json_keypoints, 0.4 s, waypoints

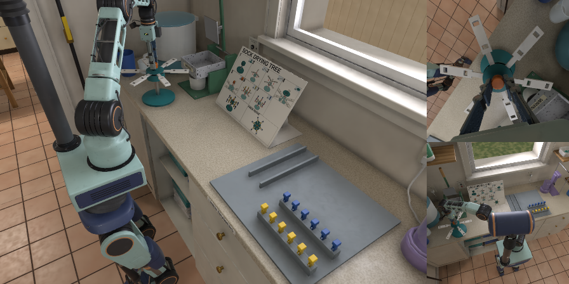R 387 509 196, 0 0 -100, 60 80 0, 31. Base. Camera -54 -780 793, 40 67 -63, 86 -51 0
{"arm": {"points": [386.8, 509.2, 316.1, 371.9, 488.8, 196.2, 402.3, 529.1, 196.1]}, "base": [0.0, 0.0, 0.000]}

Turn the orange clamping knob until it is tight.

{"arm": {"points": [386.9, 509.2, 316.1, 368.5, 494.4, 196.2, 405.6, 523.5, 196.1]}, "base": [0.0, -0.1, 0.000]}
